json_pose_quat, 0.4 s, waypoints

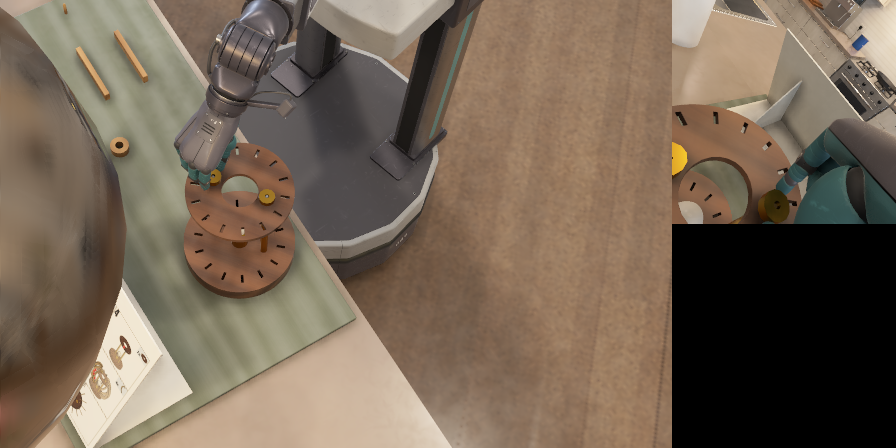R 603 229 1173, 0 -1 -100, 99 15 0, 9, tips 14 26 122, 16 67 123, 6 35 81, -8 30 75, -17 32 65. Base. Camera 1178 838 2761, -37 -23 -90, -67 74 8
{"arm": {"position": [0.603, 0.229, 1.173], "rotation": [0.001, 0.653, 0.758, -0.002], "gripper": 0.009, "thumb": [0.014, 0.026, 0.122], "index": [0.016, 0.067, 0.123], "middle": [0.006, 0.035, 0.081], "ring": [-0.008, 0.030, 0.075], "little": [-0.017, 0.032, 0.065]}, "base": [0.000, 0.000, 0.000]}

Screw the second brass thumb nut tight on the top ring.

{"arm": {"position": [0.604, 0.229, 1.173], "gripper": 0.000, "thumb": [-0.001, 0.034, 0.123], "index": [0.032, 0.061, 0.123], "middle": [0.006, 0.034, 0.080]}}
